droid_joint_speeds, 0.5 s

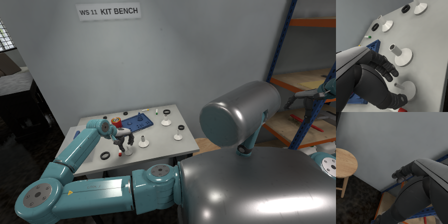R joints 134 89 -62 125 -81 103 -143, 415 -386 223, 0 0 -100, 100 0 0, 96, tips 15 -12 123, 21 106 124, 4 106 125. L joints 91 103 -64 119 106 -59 -15, 464 420 57, 0 0 -100, -87 50 0, 38, tips 15 -18 125, 24 -70 125, 6 -71 126. Torso joints 105. Base. Camera -119 222 616, 84 -3 -53, -7 -100 -4

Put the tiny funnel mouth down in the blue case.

[0.00, 0.00, 0.00, 0.00, 0.00, 0.00, 0.00, 0.00, 0.000, 0.000, 0.000, 0.000, 0.000, 0.000, 0.000, 0.000, 0.000, -0.03, 0.01, -0.04, 0.01, -0.02, 0.06, -0.02, 0.70, 0.000, -0.008, -0.002, 0.000, 0.005, -0.001, 0.000, 0.004, -0.002, 0.000, 0.000, 0.000, 0.000]
